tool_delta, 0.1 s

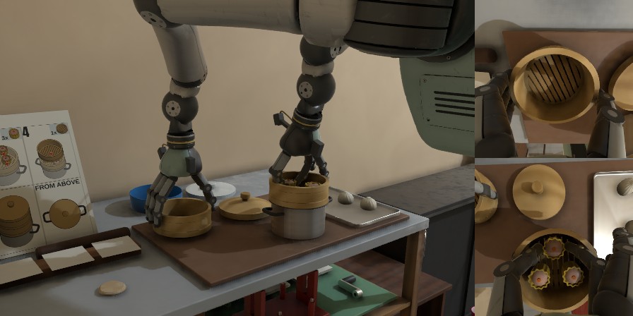R 117 314 1043, -17 94 30, 79 -5 61, 33, tips 0 -26 145, 23 93 137, 0 25 146, -23 93 137. L -119 377 1022, 0 100 0, 85 0 53, 126, tips 0 73 144, 23 -68 147, 0 -71 146, -23 -69 147. Base. Camera 432, 0 24 97, 100 -1 0

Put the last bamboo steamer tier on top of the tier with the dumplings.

R506503477500500500502t500499500i500500500m500500500r500500500 L500500499500500500494t500494503i500504502m500508503r500506502 B500500500
